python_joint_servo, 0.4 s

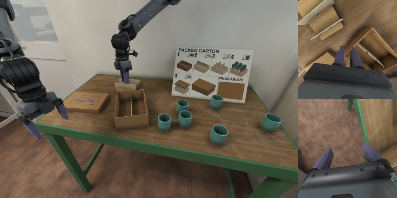R joints -26 13 -16 98 -12 -69 -16, 227 -199 132, 0 0 -100, -73 69 0, 94. L joints -27 33 -74 100 33 -57 -25, -33 120 131, 0 0 -100, 95 31 0, 22. Torso joints 786. Base. Camera 679 31 484, -78 25 -57, 32 95 -2
right.servo_j([-0.450, 0.226, -0.279, 1.710, -0.204, -1.210, -0.274])
right.gripper.move(0.094)
left.servo_j([-0.463, 0.584, -1.296, 1.749, 0.580, -0.993, -0.428])
left.gripper.move(0.022)
torso.move(0.786)
base.move(0.000, 0.000, 0.000)

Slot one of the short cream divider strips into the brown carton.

left.servo_j([-0.406, 0.603, -1.476, 1.721, 0.662, -0.983, -0.642])
